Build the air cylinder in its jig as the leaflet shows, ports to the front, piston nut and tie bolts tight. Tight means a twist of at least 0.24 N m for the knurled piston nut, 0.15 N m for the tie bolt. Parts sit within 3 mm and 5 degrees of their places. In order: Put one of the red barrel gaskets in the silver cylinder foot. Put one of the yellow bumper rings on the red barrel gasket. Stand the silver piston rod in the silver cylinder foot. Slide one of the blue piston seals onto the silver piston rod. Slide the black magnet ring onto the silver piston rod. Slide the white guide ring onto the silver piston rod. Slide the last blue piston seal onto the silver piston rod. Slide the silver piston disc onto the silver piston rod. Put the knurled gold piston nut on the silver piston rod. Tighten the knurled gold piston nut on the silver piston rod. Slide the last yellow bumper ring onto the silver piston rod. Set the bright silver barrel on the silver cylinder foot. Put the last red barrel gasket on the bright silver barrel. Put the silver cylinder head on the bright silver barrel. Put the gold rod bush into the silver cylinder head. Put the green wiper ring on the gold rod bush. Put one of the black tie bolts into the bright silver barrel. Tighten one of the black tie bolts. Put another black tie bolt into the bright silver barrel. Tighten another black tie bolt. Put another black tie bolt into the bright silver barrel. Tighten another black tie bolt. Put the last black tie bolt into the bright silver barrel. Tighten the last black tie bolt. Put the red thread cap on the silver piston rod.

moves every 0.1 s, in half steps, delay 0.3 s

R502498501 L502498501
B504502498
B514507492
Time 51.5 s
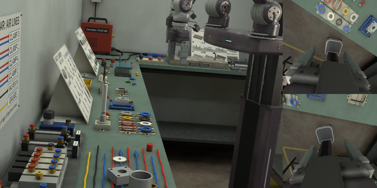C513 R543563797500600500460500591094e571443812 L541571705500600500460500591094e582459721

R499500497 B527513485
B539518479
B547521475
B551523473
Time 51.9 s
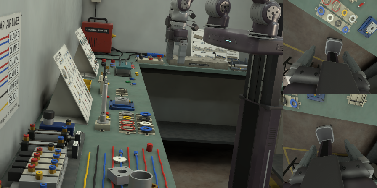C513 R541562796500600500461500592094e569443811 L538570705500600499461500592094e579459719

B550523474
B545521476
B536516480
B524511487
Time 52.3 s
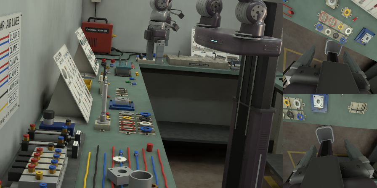C513 R522563782500600500469500595094e552443796 L511571692500600500469500595094e554459704

B510505494
hold
hold
hold
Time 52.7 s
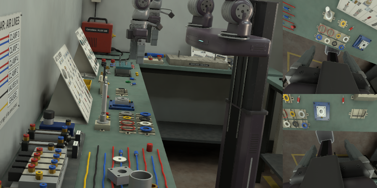C513 R514563778500600500473500596094e545443790 L499571688501600500473500596094e543459698

hold
hold
hold
hold
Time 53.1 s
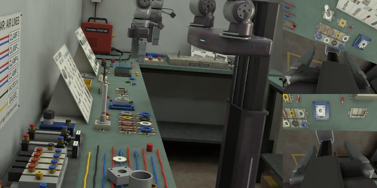C513 R515563779500600500473500596094e544443790 L500571689500600500473500596094e542459698

hold
hold
R503506521500514500500 L500532500500516500500
R498516542500530500471 L497568498500532500490
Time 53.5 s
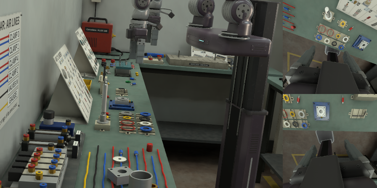C513 R515563778500600500473500596094e544443790 L499571689500600500473500596094e542459698

R499526562500546500500 L494588498500540500500
R502530580500556500460 L494598501500546500490
R503530586502560501460 L498604503499548502500
R503528582502558501460 L499606502501548503492
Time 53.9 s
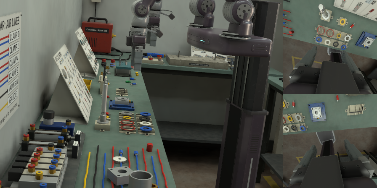C513 R515565785500600500489500599094e543444792 L499581689501600500489500599084e538464697

R503524567502548501460 L500608500501550503500
R503516550503534499484 L499606497501548503500
R504508527503520499500 L498594496499542502500
R502502508 L498576496498536503500
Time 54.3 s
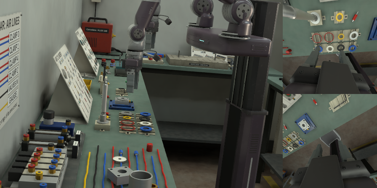C513 R514573804500600499536501593046e535448804 L498608689501600501530499595066e527487695

L499542497499520504500
L501510498501506503500
R504498501 L503498499
hold
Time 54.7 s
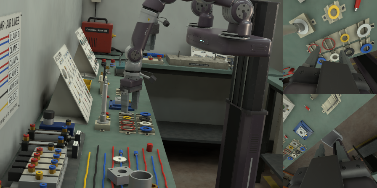C513 R514574807500600500544500590040e534449806 L497624688500600500553500585066e523502694

hold
hold
hold
R503496499
hold
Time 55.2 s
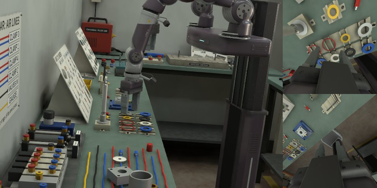C513 R515574808500600500544500590040e534449806 L497624688500600500553500585066e523502694

hold
hold
L499520497500500500503
L496542495
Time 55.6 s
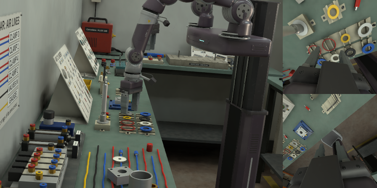C513 R515574807500600500544500590040e534449806 L497624688500600500553500585066e523502694

L496554495
L498554496
L500532500
L502508501
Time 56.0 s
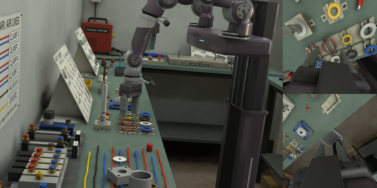C513 R514574807500600500544500590040e534449806 L496630688500600500553499585069e523510693

hold
L503498499499500502460
L501498498500500500460
L501498498500502500460
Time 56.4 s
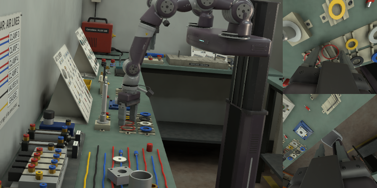C513 R514574807500600500544500590040e534449806 L496636687500600500553500585069e523515693

L501498498500502500490
L501498498500502500490
L501498498500502500490
hold
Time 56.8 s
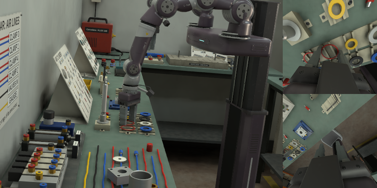C513 R515574808500600500544500590040e534449806 L496636688500600500553500585056e523515693

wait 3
L500468507
L499440523
L495442557500502500500
L494460585
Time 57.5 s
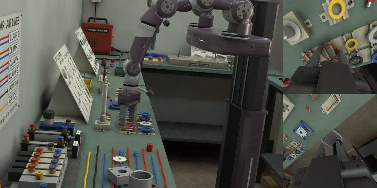C513 R514574808500600500544500590040e534449806 L496636688500600500552500585056e523515693

L491472600
L490480604
L492486603
L488486600
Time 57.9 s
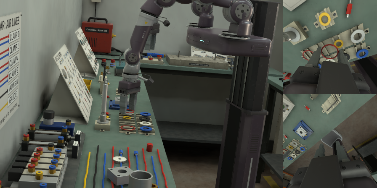C513 R515574807500600500544500590040e534449806 L494625702500600499553501585056e522503706

L488482600
L490480601
L492478603
L494476602
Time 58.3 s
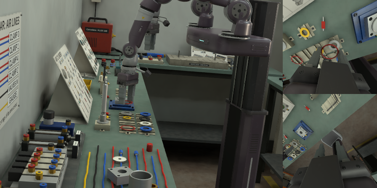C513 R514574808500600500544500590040e534449806 L491622724500600499553501585056e522501723

L494482599
L493494594
L494520570
L496540545
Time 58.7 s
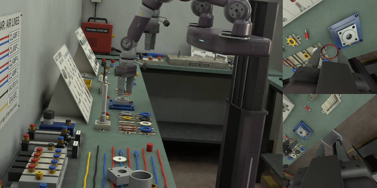C513 R514574808500600500544500590040e534449806 L489618744500600499553501585056e525501733

L500530522
hold
hold
hold
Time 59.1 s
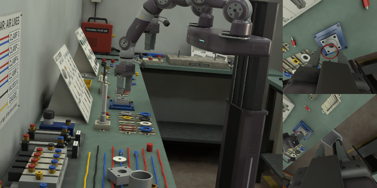C513 R514574808500600500544500590040e534449805 L488622760501600499553500585056e527509743

hold
hold
hold
L502496497
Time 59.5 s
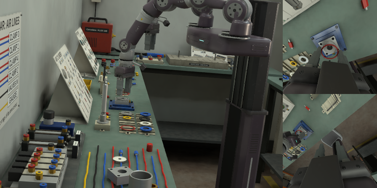C513 R514574808500600500544500590040e534449806 L488623761500600500553500585056e527510743

hold
hold
hold
L499502502
L496508502
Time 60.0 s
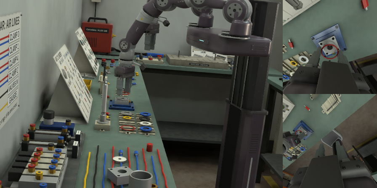C513 R514574808500600500544500590040e534449806 L488623760500600500553500585056e527510743

L497516501502498501500
L500520500
L504522498
L501520498500500500514
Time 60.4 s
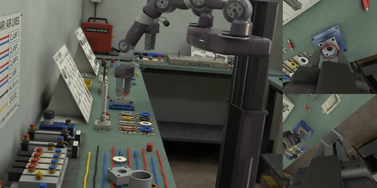C513 R514574808500600500544500590040e534449806 L487625761500600500553500585056e527513743

hold
L503502499
hold
hold
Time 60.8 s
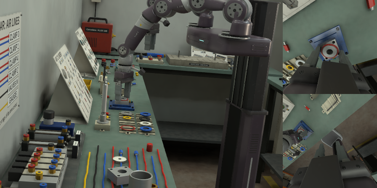C513 R514574808500600500544500590040e534449806 L487629761500600500553500585070e527517743

hold
L503464492500496500500
L504434479500488500496
L510446449500480500500
L515476416500472500493
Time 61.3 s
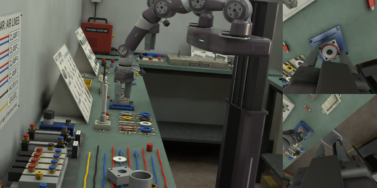C513 R514574808500600500544500590040e534449806 L487629761500600500553500585070e527517743

L516498397500468500500
L515510392498468499494
L516510393498470499500
L521506396500470500496
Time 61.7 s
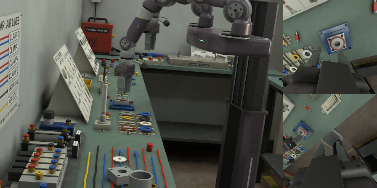C513 R515574808500600500544500590040e534449806 L488619750500600500540500592059e525504737

L525508394500468500500
L522508395498470499500
L517506406498474499500
L513504422497478501500
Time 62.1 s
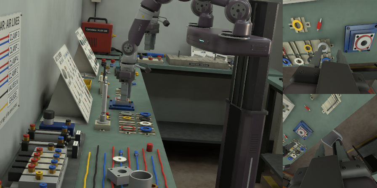C513 R514574808500600500544500590040e534449806 L492622724500600501514499599049e523501718

L508502455497486501500
hold
L501498498
L503498499500500500500
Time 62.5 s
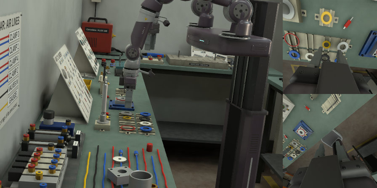C513 R514574807500600500544500590040e534449806 L496623706500600500495500600049e523502707

hold
L501498498
L501502498
L500522500
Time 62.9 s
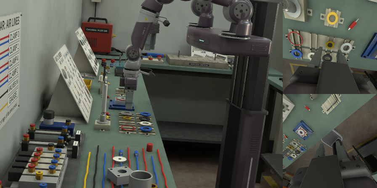C513 R514574808500600500544500590040e534449806 L496623705500600500494500600049e523502706

L497542501
L496548499
L499542497
L501528498
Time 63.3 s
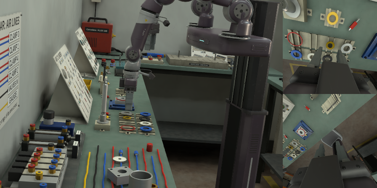C513 R515574807500600500544500590040e534449806 L495626705500600500494500600049e522504706

L503514499
L504506501
hold
hold
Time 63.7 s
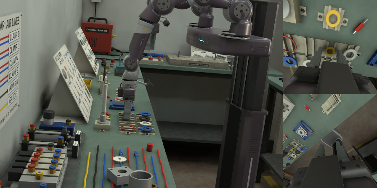C513 R514574807500600500544500590040e534449806 L494635705501600500494500600049e521513706

L501498498499500502460
L501498498500500500460
L502498501500500500464
hold
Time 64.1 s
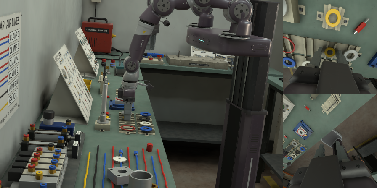C513 R515574808500600500544500590040e534449806 L495636705500600500494500600049e521514706

hold
L501498498
hold
hold
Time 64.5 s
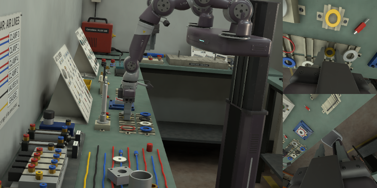C513 R514574808500600500544500590040e534449806 L495636705500600500494500600035e522514707

L503498499
L502494501
L503470507
L502446518
L498446547500502500500
L493456575
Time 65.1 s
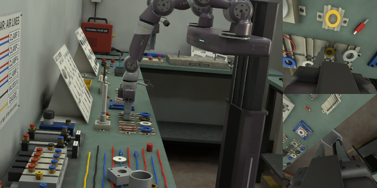C513 R514574807500600500544500590040e534449806 L494633705500600500494500600035e522511707

L490468587501502498500
L489476592
L489478592501502498500
L489474592
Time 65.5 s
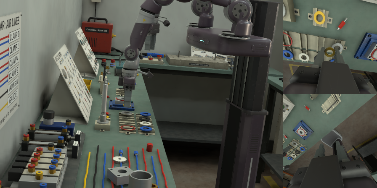C513 R515574807500600500544500590040e534449806 L493624717499600499495501600035e522504714

L491472593502502501500
L489474592502502501500
L488480590
L488492586503502499500
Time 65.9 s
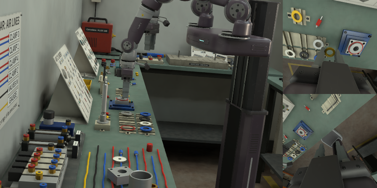C513 R514574808500600500544500590040e534449806 L490618740500600499497501600035e525501731

L491518564
L497538537
L502530516
hold
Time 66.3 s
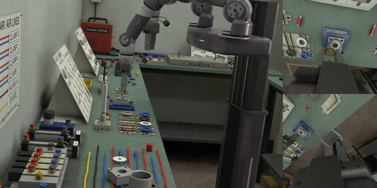C513 R514574808500600500544500590040e534449806 L487618759501600499498501600035e527506742

hold
hold
L498502499
L497508501498500499500
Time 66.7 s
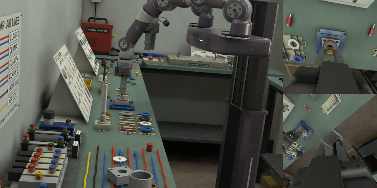C513 R514574808500600500544500590040e534449805 L487622761500600500499500600035e527510743

L500514500
L501518498
L503520499
L503518499502502501514
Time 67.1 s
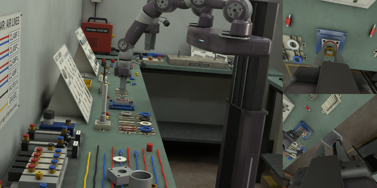C513 R514574808500600500544500590040e534449806 L486624761501600499498501600035e527513743

L503508499
hold
hold
hold
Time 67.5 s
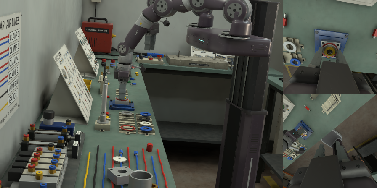C513 R514574808500600500544500590040e534449806 L487627761501600500499500600049e527516743

hold
L502466494
L499432483500504500500
L495426453500508500500
L490436426500510500503
L487444412498512499500
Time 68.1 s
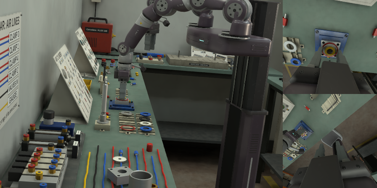C513 R514574808500600500544500590040e534449806 L486622760500600500500500600049e527509742

Re502500501 L486448406498512499497e487448443
L489448406498512499500
L489446408500512500497
L490442411500512500500
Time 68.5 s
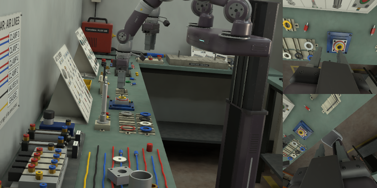C513 R514574808500600500544500590040e534449806 L483609744500600500508500600052e525495730

L487436415498512499500
L486434416498512499500
L485436415498512499500
L487440412498512499500
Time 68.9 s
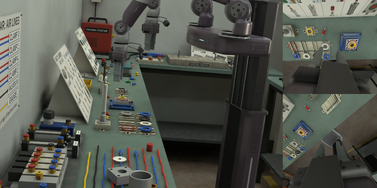C513 R514574808500600500544500590040e534449806 L480597725500600501517499599045e525485718

L489446408498510499497
L487464405498510499507
L485486401499512502500
L486510402499512502500
